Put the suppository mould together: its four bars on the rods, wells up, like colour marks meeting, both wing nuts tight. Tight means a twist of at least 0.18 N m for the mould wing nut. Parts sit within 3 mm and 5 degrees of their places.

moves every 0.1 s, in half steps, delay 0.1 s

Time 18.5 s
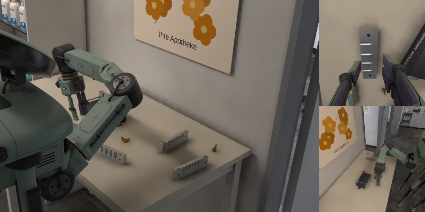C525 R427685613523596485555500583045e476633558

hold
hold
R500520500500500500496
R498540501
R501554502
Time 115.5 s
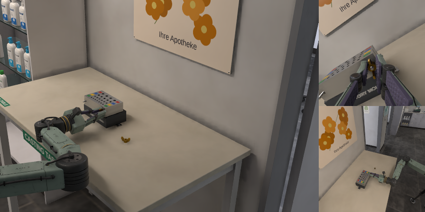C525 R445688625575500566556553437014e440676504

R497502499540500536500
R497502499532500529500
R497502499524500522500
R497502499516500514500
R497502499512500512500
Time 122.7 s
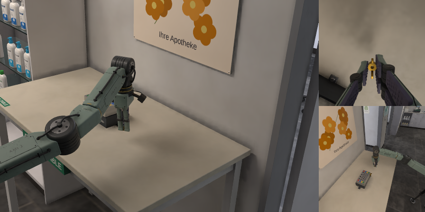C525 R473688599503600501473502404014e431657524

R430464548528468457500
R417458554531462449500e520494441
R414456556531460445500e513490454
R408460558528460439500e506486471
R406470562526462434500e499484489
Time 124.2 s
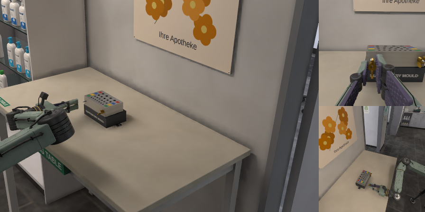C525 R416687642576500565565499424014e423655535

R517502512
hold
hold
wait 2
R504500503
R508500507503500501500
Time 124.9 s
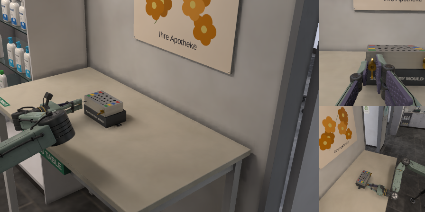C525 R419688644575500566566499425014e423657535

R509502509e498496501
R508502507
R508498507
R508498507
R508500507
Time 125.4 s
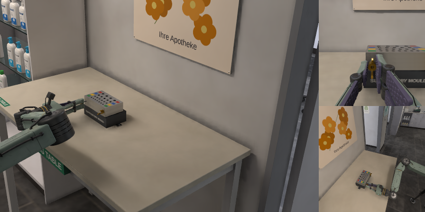C525 R421688646575499566566501425014e423656536

R508500507
R508500507
R508498507
R505498506
hold
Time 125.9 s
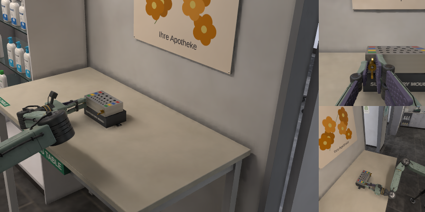C525 R423688648575499566566501425014e423657536

hold
R504500503535500530500
R504500503563500556532
R504500503552500546500
R503500501
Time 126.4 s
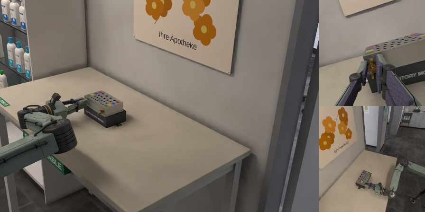C525 R424688648575500566561536429018e425664535

hold
hold
hold
R501498497
R507484479487498497500e511470477
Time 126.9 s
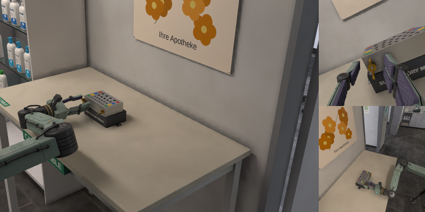C525 R424688648575500566560541431046e426667534

R518472460473498495500e517446458
R528476453467498496500e519440448
R530498461464498495500e516456455
R523526475469498491500e509478473
R514542488474498484500e502494495
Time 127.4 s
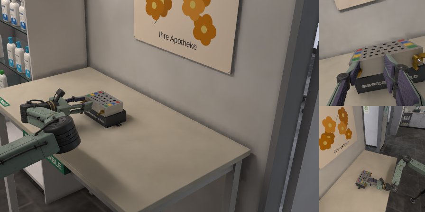C525 R429685640574513566563521425046e430657525

R502546504478498482500e492500515
R488540517480498481500e485500528
R474520528488498488500e478502537
R467500536
R471476532
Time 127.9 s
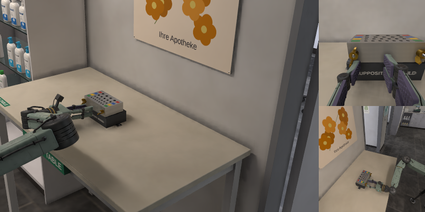C525 R427693642575513565565500424045e428656529

R481456520
R498444501
R507448488
R521470474
R529490468
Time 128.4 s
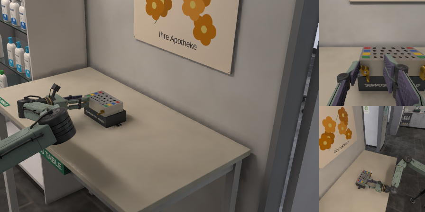C525 R425683645575513565566500425046e425652530

R528514471500500500500e516496470
R523534478
R512552492
R499560507
R484548521
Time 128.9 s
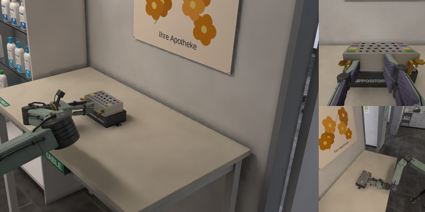C525 R430689639574513565566501425046e429653524

R471524532
R468496531
R475476526
R486454513
R498440501e495462489
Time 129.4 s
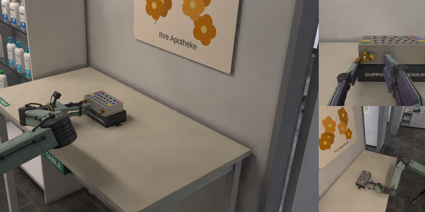C525 R425692645575513565566500425046e426657532

R511446486
R523466473
R531496467
R529518468
R519540480
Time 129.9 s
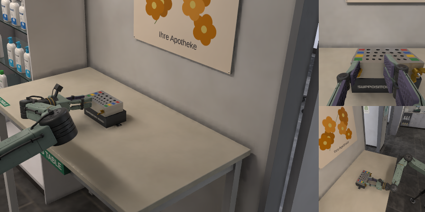C525 R428682641574513566566500425046e427650526

R509556491
R493556508
R481542520
R471514532
R468494536
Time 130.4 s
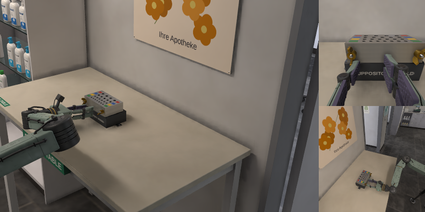C525 R429693640575513565566501425045e429657527

R473470531e479484526
R485448519e486468507
R504442498
R514454484
R526476472
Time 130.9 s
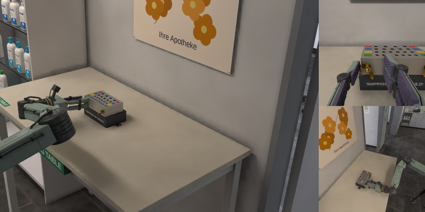C525 R424685646575513565566500425046e425653531

R532498464
R527522469
R517542480
R504556498
R494556510
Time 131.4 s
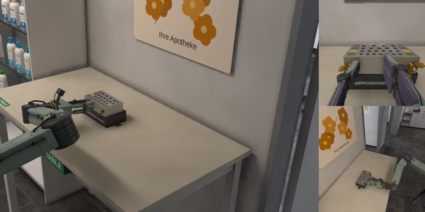C525 R430686639574513566566501425046e429653524

R479540526
R469514533
R470490530501500497500e478496533
R477472522504500494500
R491454509507500492500
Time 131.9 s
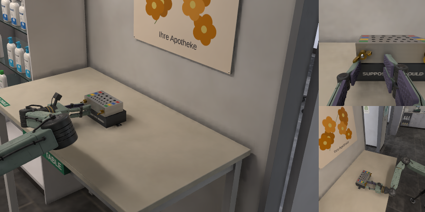C525 R425692645575512565566500425045e426658532

R502450499509498491500
R502478508510498488500
R496516520510500488500
R494528521
R497512508
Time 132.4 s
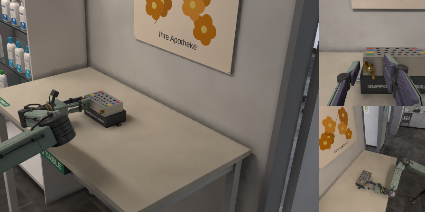C525 R424688648575500566566500425046e424657534

hold
hold
hold
hold
R500500500500500500460
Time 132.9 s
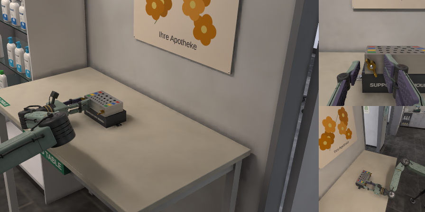C525 R424688648575500566566500425046e423658536

R500500500500500500460
R500500500500500500460
R500500500500500500461
hold
hold
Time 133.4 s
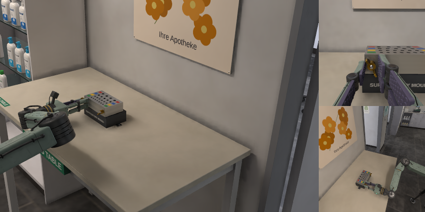C525 R424688648575500566566500425019e423658536

hold
hold
hold
hold
R501500497515500513500
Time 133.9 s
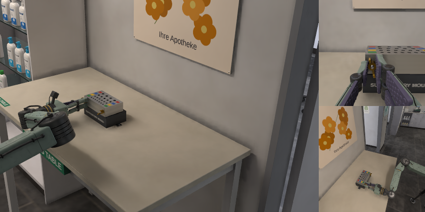C525 R424688649575500566566500425013e423658536

R499500498539500534500
R499500498556500551500e518556491
R499500498560500553500
R501500497555500549500
R501500497548500543500
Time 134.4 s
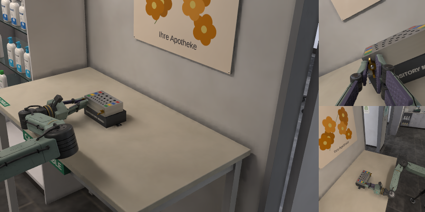C525 R424688649575499566558548435013e426668534

R499500498544500541500e506548495
R499500498541500538500
R499500498533500531500
R499500498523500520500
R499500498516502514500
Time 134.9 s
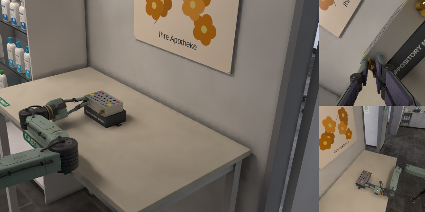C525 R424688649575499566539582457013e428680533

R499500498513502514500
R500500500500500500500
hold
hold
hold
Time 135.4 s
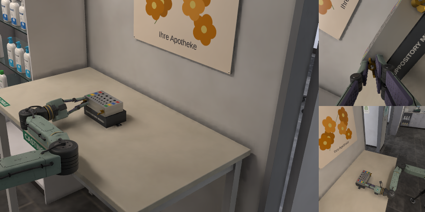C525 R424688649575499566536584460013e428683533

hold
R500500500499500498517
hold
hold
hold
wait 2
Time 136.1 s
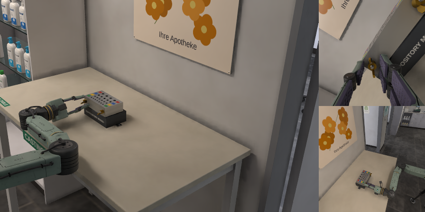C525 R424688649575499566537584460030e428682533

R500500500500500500506
R491500491
R477500480
R462494468
R453486458500500500514
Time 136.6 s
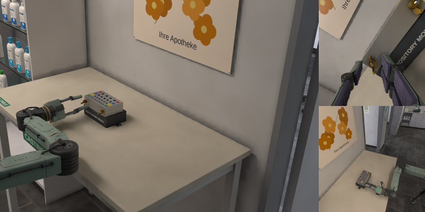C525 R421688646575499566537584460036e428683532

R453470458e502482499
R455456462
R464454471
R472466480
R483480488
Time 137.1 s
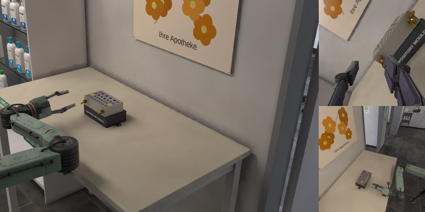C525 R410679636575499567537584460050e429679532

R493492495
hold
hold
hold
hold
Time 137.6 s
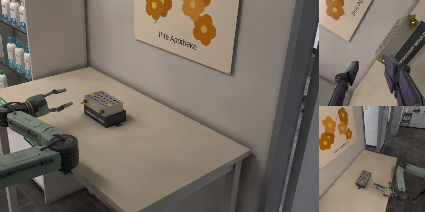C525 R408677635575499566537584460050e428678532

hold
hold
hold
hold
hold
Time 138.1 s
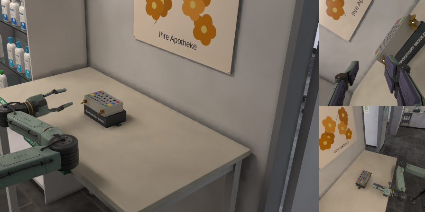C525 R408677635575499566537584460050e428678532

done
